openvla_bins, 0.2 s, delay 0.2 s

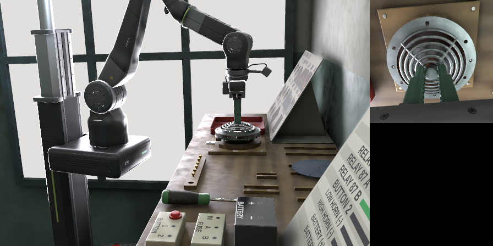R 162 -14 1270, 3 97 23, -15 23 -96, 17. Base. Camera 378, -4 -97 -23

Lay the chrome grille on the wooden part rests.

158 127 110 128 128 128 23 128 128 128
